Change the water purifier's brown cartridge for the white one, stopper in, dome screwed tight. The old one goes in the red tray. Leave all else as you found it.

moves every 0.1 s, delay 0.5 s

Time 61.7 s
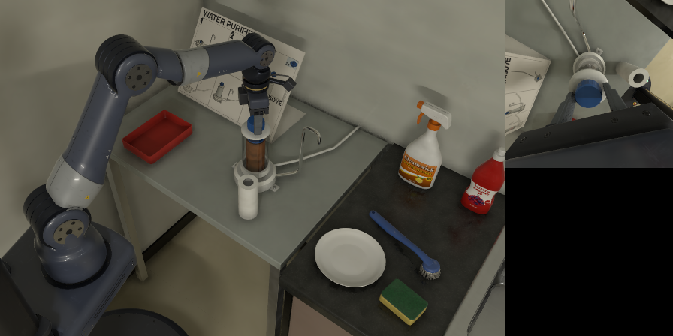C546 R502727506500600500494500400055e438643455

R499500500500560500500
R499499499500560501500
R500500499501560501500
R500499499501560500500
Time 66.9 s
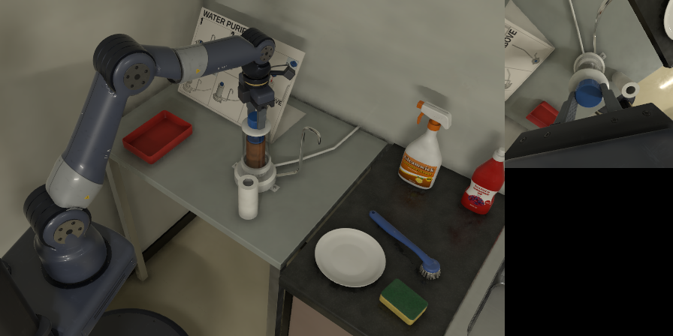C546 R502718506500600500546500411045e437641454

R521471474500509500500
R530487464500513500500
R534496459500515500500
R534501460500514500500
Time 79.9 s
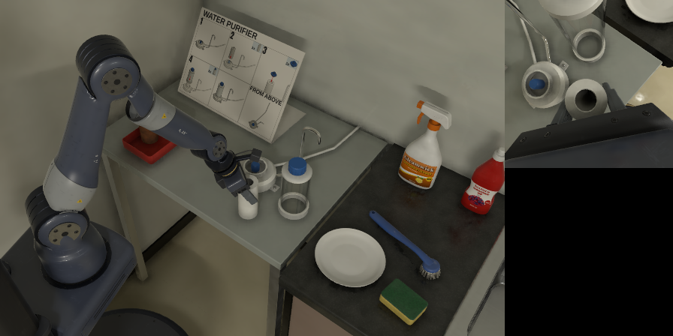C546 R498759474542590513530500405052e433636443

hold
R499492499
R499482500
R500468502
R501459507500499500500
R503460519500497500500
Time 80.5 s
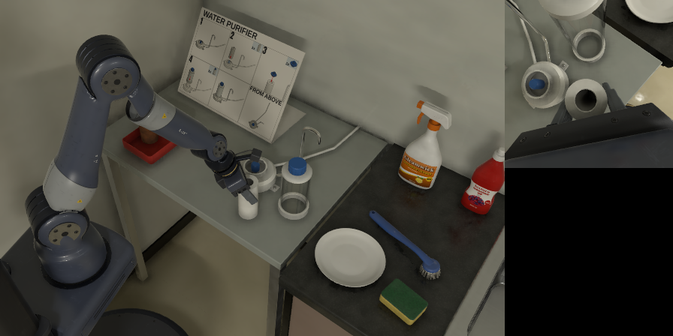C546 R498759474542590513530500405052e433636443

R505468533500494500500
R507482543500492501500
R508492548501491500500
R508500549501492500500
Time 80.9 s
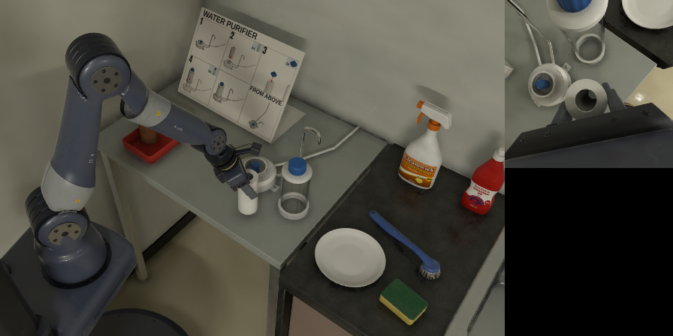C546 R498747475542590513530500405052e425631439

R506504544500493500500
R505508532500494500500
R503510516
R501507506
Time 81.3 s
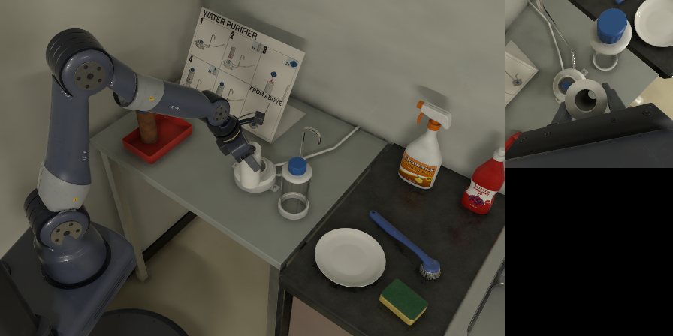C546 R501738490540590517539500408052e425632443

hold
hold
hold
R500499499500499500500
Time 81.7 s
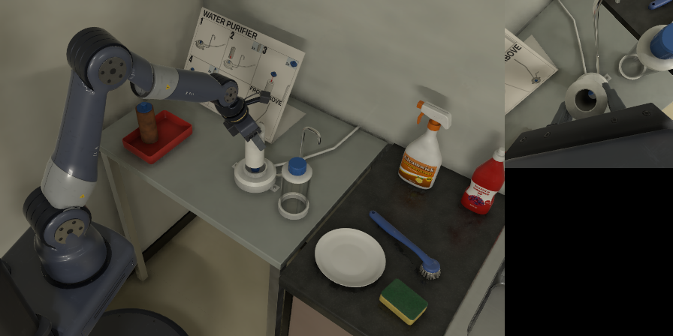C546 R503742506538590520547500412052e430637451

hold
R500501499
R499505499
R499509498
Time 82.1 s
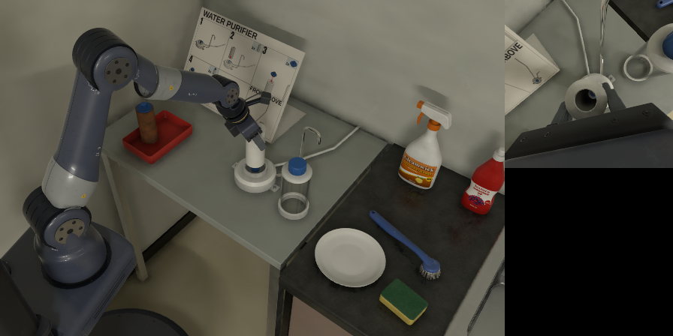C546 R503742507538590521547500412052e430637451

R499512499
R500513499
R499514499500500500500
R499511499
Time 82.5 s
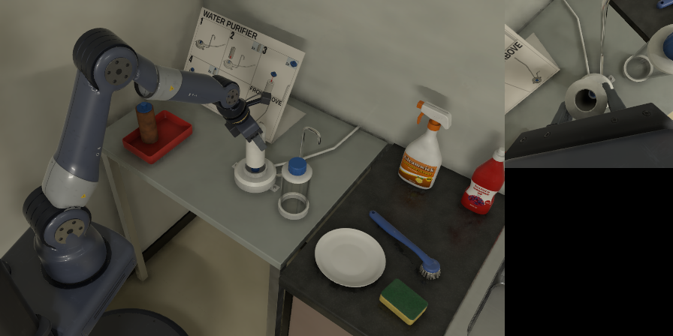C546 R503744507538590521548500412052e431637452

R499506499
hold
hold
R499500499500500500528
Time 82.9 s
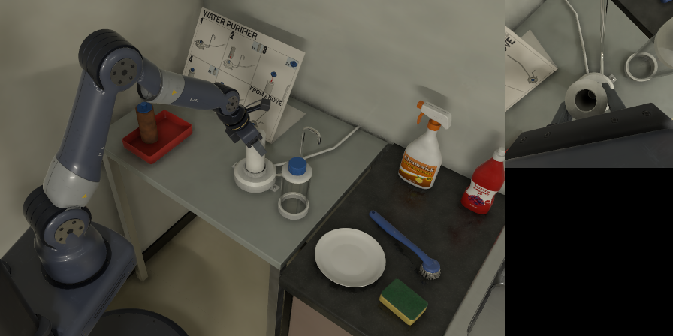C546 R503749507539590521548500412052e433639453

R499499499
hold
R499496499
R497488498
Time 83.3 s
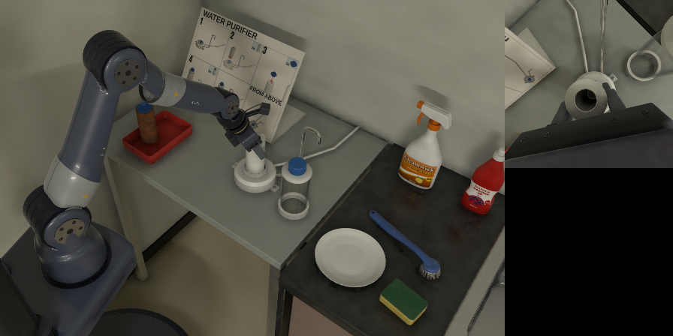C546 R503751507539590521548500412052e434640454

R493479497
R483466500500498500500
R471460505500495500500
R458470515501491499500
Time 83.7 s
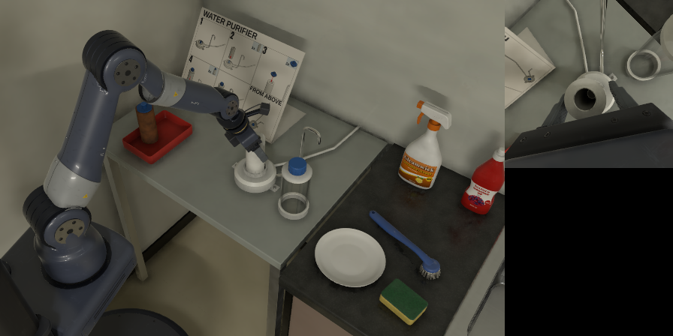C546 R503750506539590521548500412080e433639454

R448485524502488499500
R444495530502486499500
R444498532502485498500
R443500532502485498500
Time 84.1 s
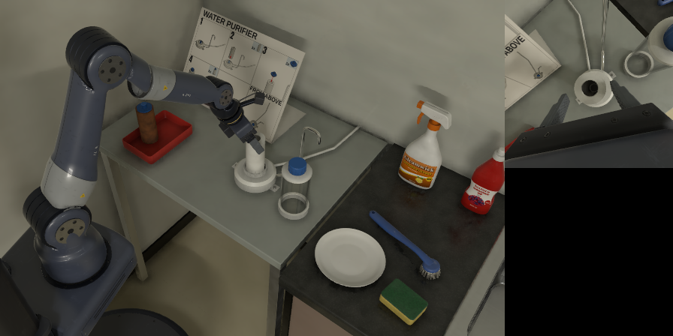C546 R496737507538590523551500414080e424633448

R444501531502486499465
R444501531502486499500
R443500532502485499500
R442500532502485499500
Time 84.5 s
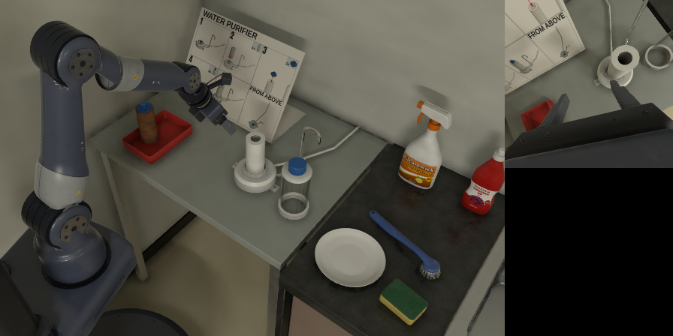C546 R472733518535588532567500426080e413629446

R443501531503485499500
R445502530503485499500
R448504528502486499500
R462507521501490500500
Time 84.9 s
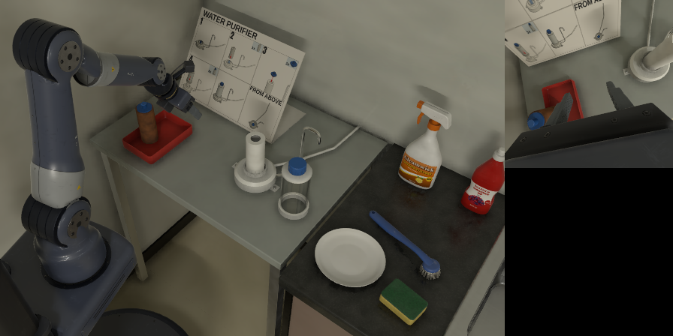C546 R448733532530586541581500442058e406629447

R477509513501494500500
R491506505
hold
hold
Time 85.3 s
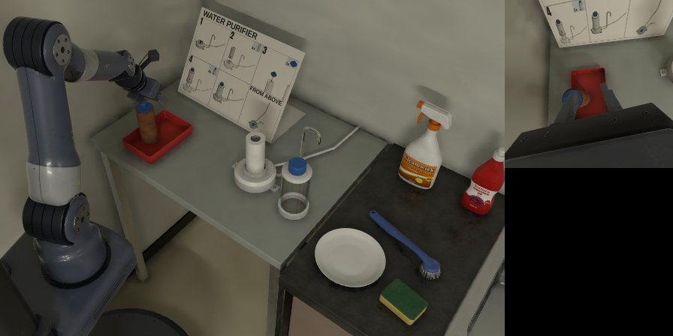C546 R425734544522584549592499460045e400630452

hold
hold
hold
R501499498
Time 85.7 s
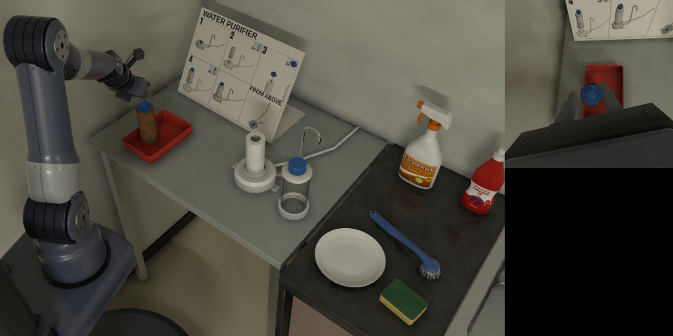C546 R418737547520584551594499465045e399631455

hold
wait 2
R501506499500500500491
R501513498500500500485
R500515498
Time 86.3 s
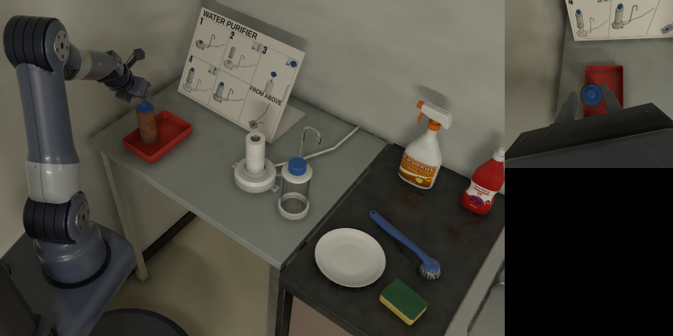C546 R419737547519584551594500465045e399631455

R500513499
R500508499
hold
hold
R500499499500500501470
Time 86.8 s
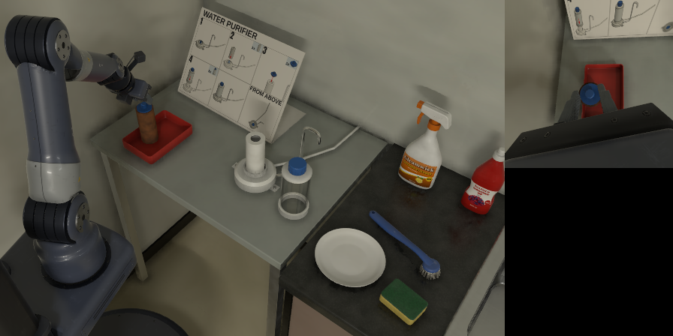C546 R419740547519584551594500465030e399632457

hold
hold
hold
hold
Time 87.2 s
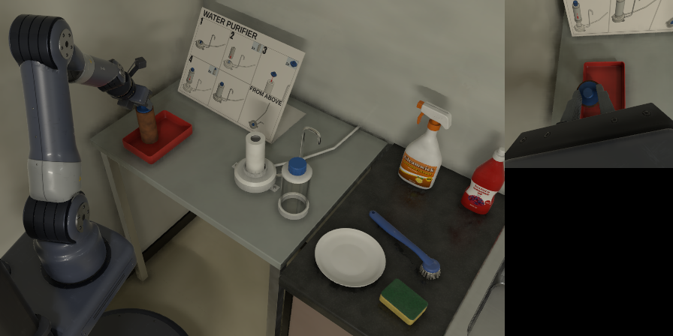C546 R419743547519584551594500465030e400633459

hold
R501492499
R502483499
R509473495500502500500
